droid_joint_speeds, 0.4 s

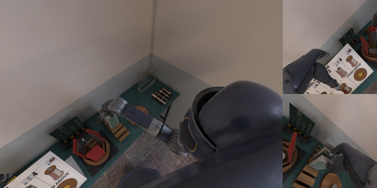R joints 31 14 -57 93 1 -65 17, 492 -80 223, 0 0 -100, 98 21 0, 6, tips 15 34 124, 24 55 126, 6 55 125, -9 40 60, -21 40 54. L joints 18 3 31 125 26 -101 -38, 342 359 344, 0 0 -100, -100 -1 0, 96, tips 15 12 123, 21 -106 124, 4 -106 125, -13 -107 122, -28 -104 102. Torso joints 792. Base. Camera 95 -42 886, 50 -34 -79, -56 -83 0

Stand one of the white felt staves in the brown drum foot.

[-0.06, 0.15, -0.03, 0.15, 0.05, -0.24, 0.14, 1.00, 0.000, 0.000, 0.000, 0.000, 0.000, 0.000, 0.000, 0.000, 0.000, -0.001, 0.002, -0.007, -0.002, 0.002, -0.008, 0.00, 0.00, 0.00, 0.00, 0.00, 0.00, 0.00, 0.00, 0.000, 0.000, 0.000, 0.000, 0.000, 0.000, 0.000, 0.000, 0.000, 0.000, 0.000, 0.000, 0.000, 0.000, 0.000, 0.000, 0.000, 0.000, 0.000]
